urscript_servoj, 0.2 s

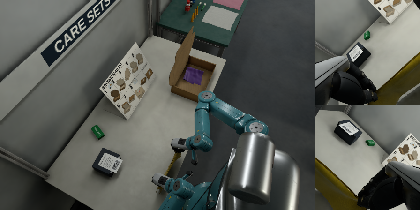R joints 79 31 -77 142 43 -114 97, 388 -98 137, 0 0 -100, 100 -5 0, 0, tips 16 38 125, 22 48 125, 7 48 125. L joints 69 30 -67 141 37 -114 82, 398 93 138, 0 0 -100, -100 5 0, 0, tips 16 -38 125, 21 -52 126, 4 -49 124. Torso joints 257. Base. Camera 325 299 1228, 22 -48 -85, -91 -42 0
servoj([1.3775, 0.5474, -1.3396, 2.4796, 0.7427, -1.9923, 1.6963]) # right
rq_move(255) # right
set_thumb([0.016, 0.038, 0.125]) # right
set_index([0.022, 0.048, 0.125]) # right
set_middle([0.007, 0.048, 0.125]) # right
servoj([1.2100, 0.5298, -1.1636, 2.4554, 0.6503, -1.9972, 1.4328]) # left
rq_move(255) # left
set_thumb([0.016, -0.038, 0.125]) # left
set_index([0.021, -0.052, 0.126]) # left
set_middle([0.004, -0.049, 0.124]) # left
set_torso([0.257])
set_base([0.000, 0.000, 0.0000])

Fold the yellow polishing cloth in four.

servoj([1.3775, 0.5484, -1.3387, 2.4779, 0.7445, -1.9911, 1.6938]) # right
set_thumb([0.020, 0.071, 0.108]) # right
set_index([0.018, 0.027, 0.114]) # right
set_middle([0.005, 0.039, 0.119]) # right
servoj([1.2100, 0.5296, -1.1628, 2.4531, 0.6524, -1.9965, 1.4312]) # left
set_thumb([0.019, -0.074, 0.107]) # left
set_index([0.019, -0.028, 0.114]) # left
set_middle([0.005, -0.040, 0.119]) # left
